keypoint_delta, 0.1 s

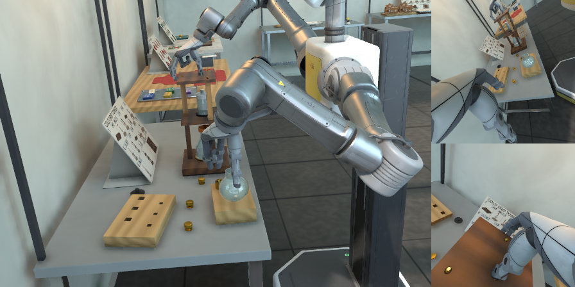R -135 342 1682, 0 100 0, -100 0 -1, 81, tips 10 1 134, 27 99 135, 7 99 135, -11 47 60. L -7 412 906, 0 100 0, 47 0 -88, 104, tips 9 10 133, 26 -108 136, 7 -112 135, -11 -44 71. Base. Camera 727, -3 35 94, 100 7 0

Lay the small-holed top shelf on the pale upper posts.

R501482502509501499491501499t499496500i499505500m500505500r500498505 L500500500t500500500i500496499m500500500r500500499 B500500500
